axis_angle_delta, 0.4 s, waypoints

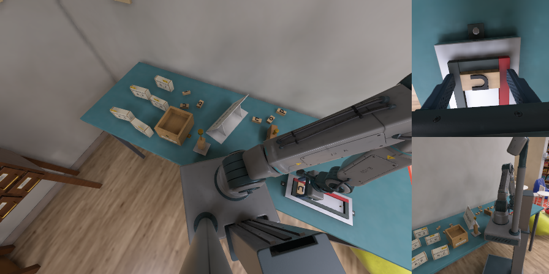R -31 -328 42, 0 0 -100, 81 -59 0, 76. Base. Head -12 63. Camera -15 137 746, 44 -9 -89, -21 -98 0

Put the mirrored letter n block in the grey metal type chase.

position: -0.1 -0.2 0.3; rotation: 0.00 -0.49 -0.87 0.4
base: 0.0 0.0 0.0
head: 0.1 -0.1
